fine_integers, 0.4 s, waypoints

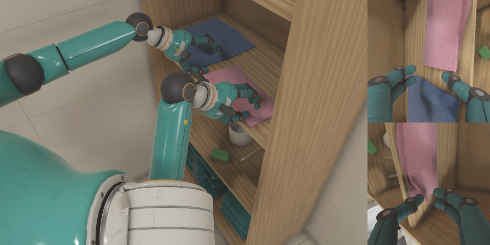R 520 -305 389, 53 -58 -62, 41 -46 79, 17, tips 0 -17 145, 12 16 146, -12 16 146. L 699 -173 391, 36 -72 -60, -41 46 -79, 46, tips 0 32 146, 12 -31 146, -12 -31 147. Camera -57 -315 933, 66 21 -72, 24 -97 -6
51973,-30452,38932,21151,8119,3970,1670,0,-1744,14516,1151,1628,14629,-1152,1644,14615,69912,-17339,39134,-8270,25648,-13316,4595,0,3228,14562,1152,-3074,14644,-1151,-3079,14685

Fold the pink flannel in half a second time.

48978,-28832,39689,20889,8041,4008,1726,0,-1769,14489,1152,1671,14644,-1151,1689,14638,66451,-13996,37891,-8156,23997,-14288,4699,0,3233,14526,1151,-3179,14647,-1152,-3148,14676
